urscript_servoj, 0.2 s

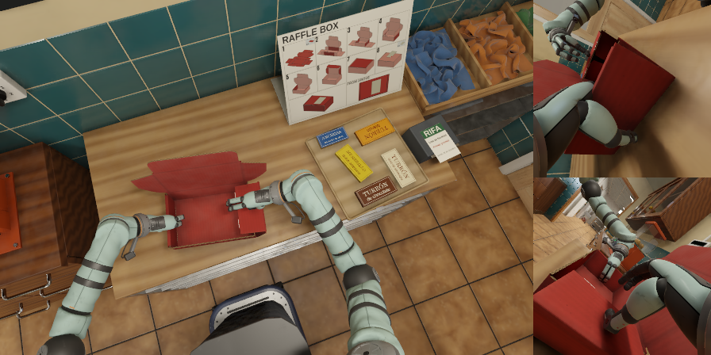R joints 24 23 -6 96 110 -89 -31, 462 -113 97, 11 48 -87, 19 85 49, 47, tips 13 13 100, 18 73 105, 3 72 106. L joints 45 36 -44 77 111 -68 -60, 508 90 15, 24 -17 -95, 17 98 -13, 13, tips 8 -17 105, 18 -42 103, 4 -43 102. Torso joints 308. Base. Camera 256 -112 1010, 28 -10 -95, -33 -94 1
servoj([0.4263, 0.4082, -0.1114, 1.6701, 1.9155, -1.5562, -0.5425]) # right
rq_move(107) # right
set_thumb([0.013, 0.013, 0.100]) # right
set_index([0.018, 0.073, 0.105]) # right
set_middle([0.003, 0.072, 0.106]) # right
servoj([0.7918, 0.6256, -0.7730, 1.3426, 1.9329, -1.1828, -1.0529]) # left
rq_move(213) # left
set_thumb([0.008, -0.017, 0.105]) # left
set_index([0.018, -0.042, 0.103]) # left
set_middle([0.004, -0.043, 0.102]) # left
set_torso([0.308])
set_base([0.000, 0.000, 0.0000])

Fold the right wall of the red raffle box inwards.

servoj([0.4155, 0.3916, -0.1070, 1.6450, 1.9133, -1.5525, -0.5776]) # right
rq_move(35) # right
set_thumb([0.016, -0.010, 0.100]) # right
set_index([0.017, 0.073, 0.104]) # right
servoj([0.7883, 0.6315, -0.7626, 1.3464, 1.9397, -1.1837, -1.0641]) # left
rq_move(203) # left
set_thumb([0.008, -0.014, 0.104]) # left
set_index([0.018, -0.044, 0.103]) # left
set_base([0.000, 0.000, 0.0004])
